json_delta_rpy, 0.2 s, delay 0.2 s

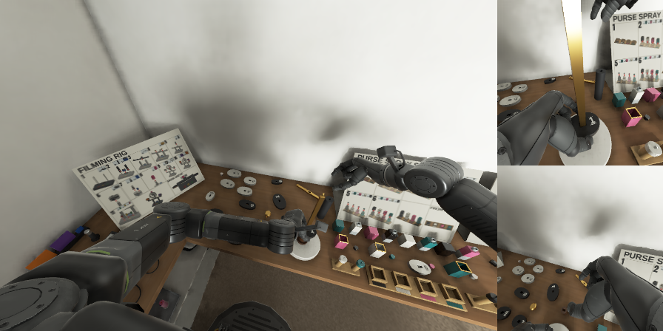R 515 -161 1035, -1 58 -82, 100 3 1, 31, tips 15 15 124, 15 78 126, 6 44 74, -10 40 66, -21 39 59. L 412 -102 857, 9 -52 -85, -99 -17 0, 29, tips 17 -16 124, 16 -75 125, 7 -45 63, -10 -43 56, -22 -42 51. Base. Head 15 42. Camera 79 20 1439, 71 20 -67, 26 -97 -1

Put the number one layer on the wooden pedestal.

{"left": {"grip": 0.31, "thumb": {"thumb_x": -0.2, "thumb_y": 16.1, "thumb_z": 2.5}, "index": {"index_x": -1.2, "index_y": -17.3, "index_z": 3.1}}}
